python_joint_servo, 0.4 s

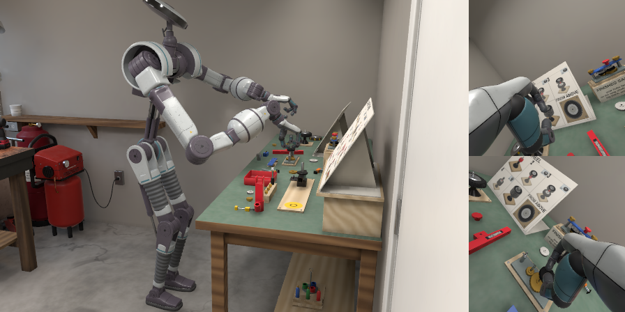R joints 48 11 -47 100 17 -81 28, 679 118 925, 3 1 -100, 91 40 3, 0, tips 24 43 134, 27 71 136, 9 56 78. L joints 33 72 -36 132 6 -68 78, 620 374 1053, 44 12 -89, -86 -24 -45, 7, tips 24 -39 134, 27 -77 135, 9 -54 93. Torso joints 544. Base. Camera 1062 -2058 1455, -30 92 -25, 95 30 0
right.servo_j([0.840, 0.191, -0.828, 1.748, 0.288, -1.411, 0.496])
right.gripper.move(0.000)
right.move_thumb(0.024, 0.043, 0.134)
right.move_index(0.027, 0.071, 0.136)
right.move_middle(0.009, 0.056, 0.078)
left.servo_j([0.574, 1.255, -0.636, 2.297, 0.106, -1.193, 1.366])
left.gripper.move(0.007)
left.move_thumb(0.024, -0.039, 0.134)
left.move_index(0.027, -0.077, 0.135)
left.move_middle(0.009, -0.054, 0.093)
torso.move(0.544)
base.move(0.000, 0.000, 0.000)

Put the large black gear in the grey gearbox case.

right.servo_j([0.833, 0.192, -0.830, 1.740, 0.283, -1.398, 0.495])
right.move_thumb(0.025, 0.049, 0.131)
right.move_index(0.028, 0.066, 0.134)
left.gripper.move(0.006)
left.move_thumb(0.025, -0.039, 0.133)
left.move_index(0.027, -0.077, 0.136)
